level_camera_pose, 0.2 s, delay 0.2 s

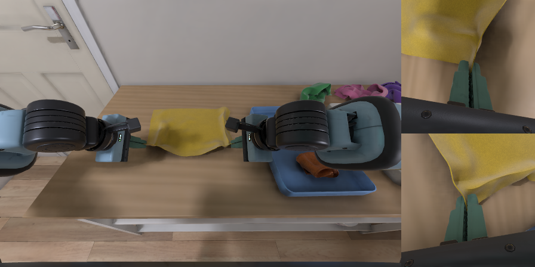R 109 336 253, -27 84 47, 1 -48 87, 2. L -186 337 253, 25 85 47, 0 48 -87, 2. Base. Head 0 49. Camera 1142, 0 75 66, 100 0 0
R527584313473584547501452587002 L453584313525585547500548413002 B500500500 E500500

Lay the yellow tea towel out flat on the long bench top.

R527590305473585544501454589002 L453590305525586544499545411004
